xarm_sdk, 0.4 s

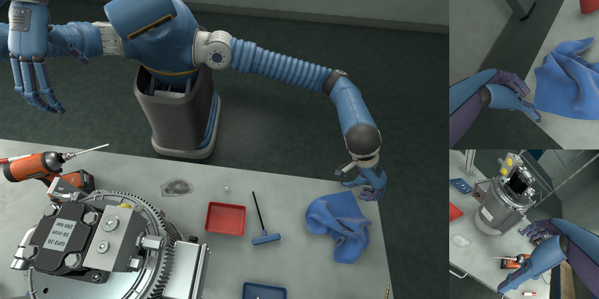R 633 9 447, 0 0 -100, 100 0 0, 116, tips 15 -27 139, 23 111 142, 6 111 142, -11 111 137. L 640 785 66, -1 -3 -100, -48 -88 3, 50, tips 15 -9 144, 23 -74 142, 6 -74 142, -10 -75 137. Camera 955 380 837, -46 -5 -88, -13 99 1
right.set_servo_cartesian([633.3, 9.0, 446.8, -179.8, 0.0, 89.9])
right.set_gripper_position(850)
right.move_thumb(15.0, -27.0, 138.7)
right.move_index(23.0, 110.7, 142.2)
right.move_middle(6.1, 111.0, 142.1)
right.move_ring(-10.5, 111.5, 137.5)
left.set_servo_cartesian([639.6, 784.9, 65.7, 178.0, -0.3, -28.4])
left.set_gripper_position(363)
left.move_thumb(15.0, -9.4, 143.9)
left.move_index(23.3, -74.1, 142.1)
left.move_middle(5.9, -73.8, 141.8)
left.move_ring(-10.4, -74.5, 137.5)

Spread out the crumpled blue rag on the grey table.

right.set_servo_cartesian([633.0, 8.4, 447.1, -179.8, 0.0, 89.9])
left.set_servo_cartesian([643.6, 791.2, 29.8, 178.2, 0.1, -27.9])
left.set_gripper_position(362)
left.move_thumb(15.1, -9.0, 143.8)
left.move_index(23.4, -74.2, 142.2)
left.move_middle(5.9, -73.6, 141.6)
left.move_ring(-10.4, -74.4, 137.4)
